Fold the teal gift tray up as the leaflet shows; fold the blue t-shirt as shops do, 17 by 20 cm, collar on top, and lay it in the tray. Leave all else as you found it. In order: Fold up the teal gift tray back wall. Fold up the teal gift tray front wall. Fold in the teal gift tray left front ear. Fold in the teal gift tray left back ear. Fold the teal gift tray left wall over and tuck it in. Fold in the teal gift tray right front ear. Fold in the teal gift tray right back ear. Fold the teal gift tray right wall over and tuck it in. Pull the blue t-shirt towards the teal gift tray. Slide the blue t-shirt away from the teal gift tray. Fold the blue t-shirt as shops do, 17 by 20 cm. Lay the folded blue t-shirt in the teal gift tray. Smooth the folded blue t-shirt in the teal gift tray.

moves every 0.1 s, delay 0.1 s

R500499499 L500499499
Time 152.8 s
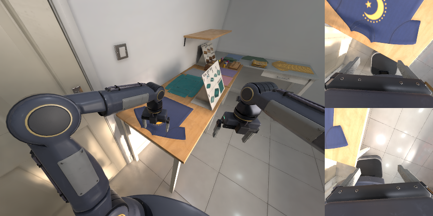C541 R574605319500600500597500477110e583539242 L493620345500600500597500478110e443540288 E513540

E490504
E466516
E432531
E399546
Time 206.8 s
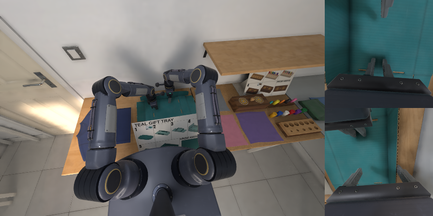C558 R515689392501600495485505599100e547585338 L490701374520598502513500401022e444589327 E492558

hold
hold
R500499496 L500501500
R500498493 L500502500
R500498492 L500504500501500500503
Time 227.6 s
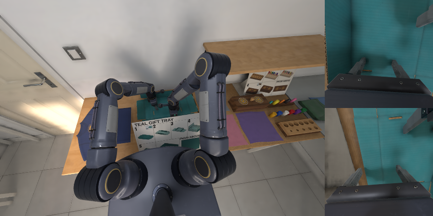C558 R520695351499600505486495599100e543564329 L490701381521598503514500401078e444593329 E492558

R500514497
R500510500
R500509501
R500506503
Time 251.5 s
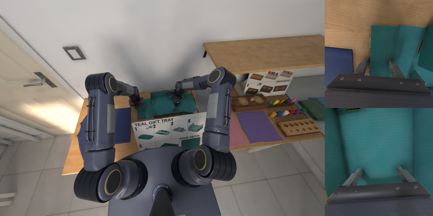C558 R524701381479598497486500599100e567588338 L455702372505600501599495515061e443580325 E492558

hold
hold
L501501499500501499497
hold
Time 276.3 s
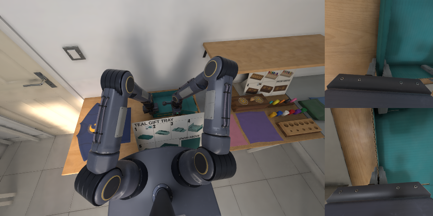C558 R524698357492600499486500599002e556570332 L485699356514599502598486514015e462572319 E492558

L494501499499500505500
L494501499499500505500
L495501499499500504500
L494500499499500505500
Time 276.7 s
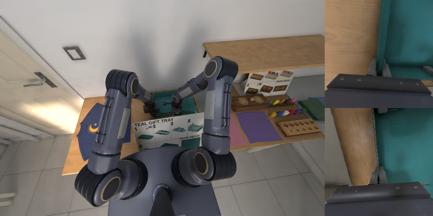C558 R524698357492600499486500599002e556570332 L484699356508600501599492514013e467572318 E492558

L494500499499500505500
L495500499500500504494
L495500499500500502494
L495500499500500501495
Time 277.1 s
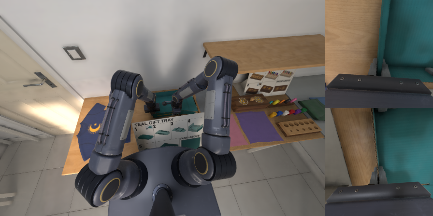C558 R524698357492600499486500599002e556570332 L484699356503600500599497514010e472573317 E492558

hold
hold
hold
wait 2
L496501499500500500507
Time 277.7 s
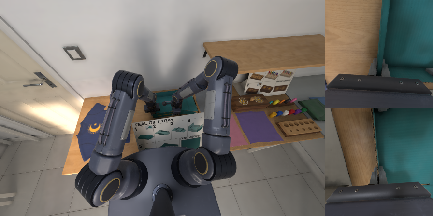C558 R524698357492600499486500599002e556570332 L484699356503600500599497514010e472573317 E492558

L496502499
hold
L497503499500500501500
L497504499
L497505500500500501500
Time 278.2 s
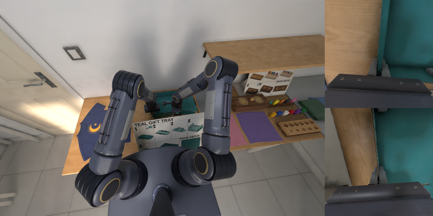C558 R524698357492600499486500599002e556571332 L484699356502600500599498514010e472573317 E492558

L497505500500500502500
L497506500
hold
hold
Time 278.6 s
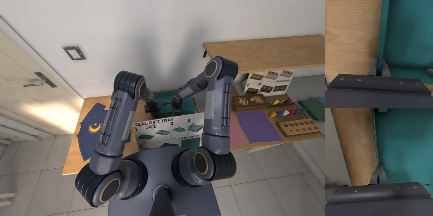C558 R524698357492600499486500599002e557571332 L484699357501600500599499514010e473574317 E492558

hold
L498503499500500501515
L498502500
L499501499
L499497500
L500482503
L500465507
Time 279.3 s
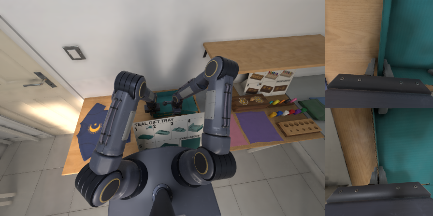C558 R525698356492600499486500599002e557570332 L484697357500600500599500514025e473572316 E492558

L497459514
L495464520500500500488
L495478524
L496490525500500500475
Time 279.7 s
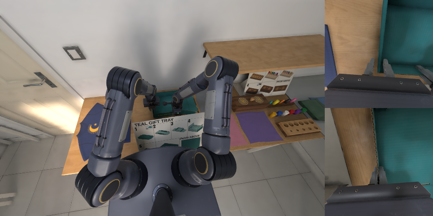C558 R525698357492600499486500599002e557570332 L483683363500600500599500514025e470566313 E492558

L495498524
L495500521
L497500513
hold
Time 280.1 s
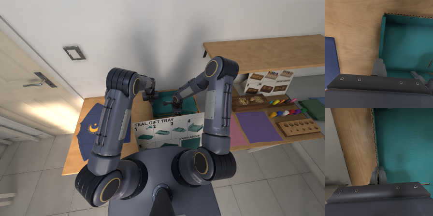C558 R525698356492600499486500599002e557570332 L481683373500600500599500514000e469571317 E492558

hold
hold
L501500500
L502501501
L503503501
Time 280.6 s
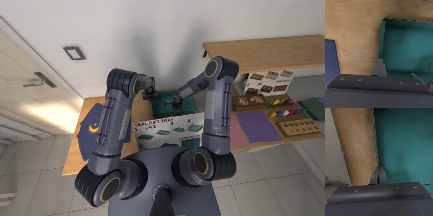C558 R525698356492600499486500599002e557570332 L481683374500600500599500514000e469571317 E492558

L503503501
L502503501
L502503501
hold
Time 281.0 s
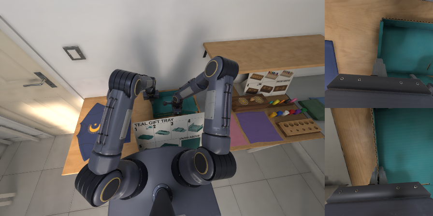C558 R525698356492600499486500599002e557570332 L482684374500600500599500514000e470573318 E492558

hold
hold
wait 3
L499499500
hold
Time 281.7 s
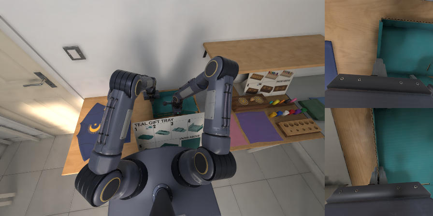C558 R525698356492600499486500599002e557570332 L482685375500600500599500514000e470573318 E492558

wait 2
L500500499
L500502499
L500503499
L500502499
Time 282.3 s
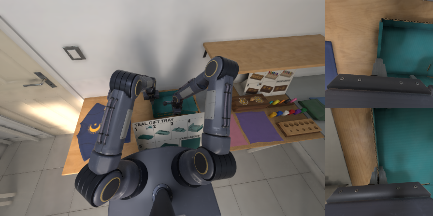C558 R525698357492600499486500599002e557570332 L482685375500600500599500514000e470573318 E492558

L500502499
hold
hold
L500503499
L501504498
L500505498
L500506498
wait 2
L501501495500500500514
L501497492500500500520
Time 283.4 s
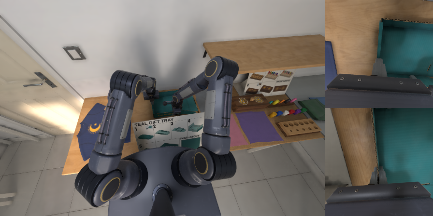C558 R525698357492600499486500599002e557570332 L482685375500600500599500514000e470573318 E492558

L501493490
L501490491500500500530
L500494485
L500503479
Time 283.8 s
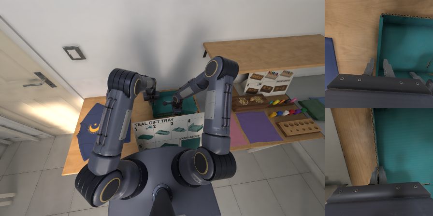C558 R525698356492600499486500599002e557570332 L483683370500600500599500514030e470569315 E492558

L502517473
L504530472
L503537478
L501536486
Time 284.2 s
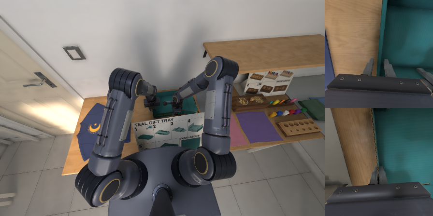C558 R525698357492600499486500599002e557570332 L484694360500600500599500514030e472571316 E492558

L500522493500500500503
L500508497
hold
L500499500500500500489
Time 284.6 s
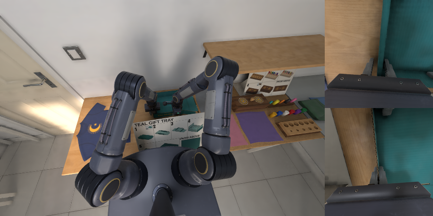C558 R525698356492600499486500599002e557570332 L484699358500600500599500514030e473575318 E492558

hold
L499499500
hold
hold
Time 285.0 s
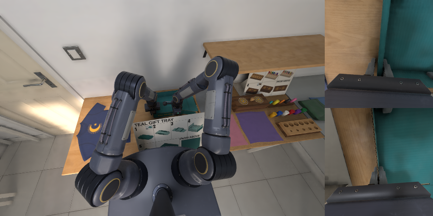C558 R525698356492600499486500599002e557570332 L484699359500600500599500514019e473575318 E492558

hold
L500499499500500500491
hold
L499499499
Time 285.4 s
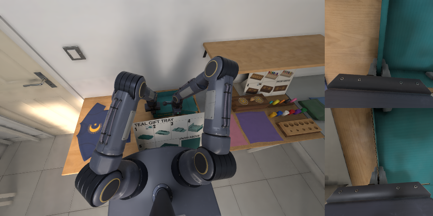C558 R524698356492600499486500599002e556570332 L484699359500600500599500514011e473575318 E492558

L499499500500500500495
L499499500500500500495
L499499500500500500495
L498499500500500502495
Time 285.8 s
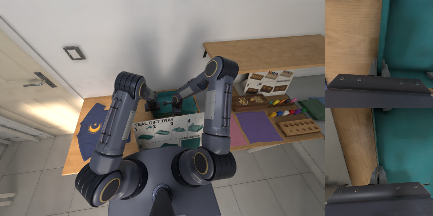C558 R525698357492600499486500599002e557570332 L484699359500600499599500514009e473575318 E492558

L498499500500500505500
L498499500499500506500
L497500500499500508500
L497500499499500510500
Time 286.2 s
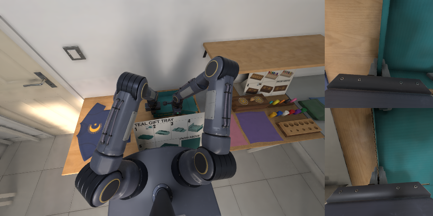C558 R525698357492600499486500599002e557571332 L484699359497600499599503514010e476575317 E492558

L498501499499500511500
L498501499
L499501499500500507494
L499500499500499506494
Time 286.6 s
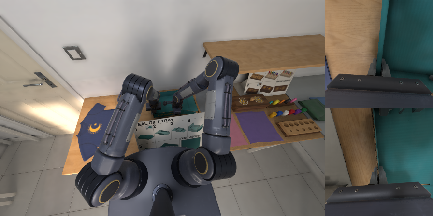C558 R525698357492600499486500599002e557570332 L484699359491600498599509514012e480576316 E492558

L499500499500499505494
hold
hold
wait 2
L499500499500500503514
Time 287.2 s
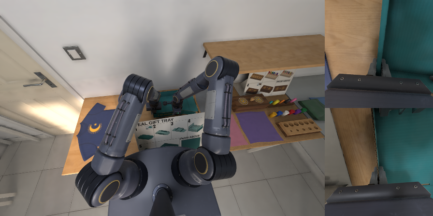C558 R525698357492600499486500599002e557570332 L484699359491600498599509514013e480576316 E492558

L500500499500500501516
L500499499500500498500
L500495500501500496500
L499481503501500494500
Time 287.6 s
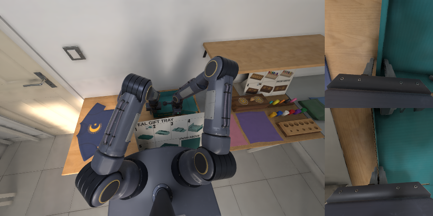C558 R525698357492600499486500599002e556570332 L484699359494600499599506514029e478575316 E492558

L498466506501500493500
L495461513501500495500
L496465518501500498486
L497477519
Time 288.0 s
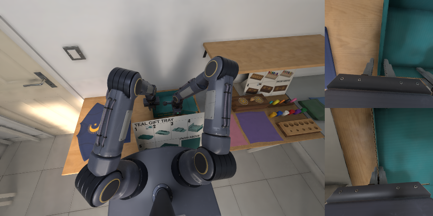C558 R525698357492600499486500599002e557570332 L483684365501600500599499514029e470567314 E492558

L499490517500499500472
L499498516
L499499516500500500500
L500501510
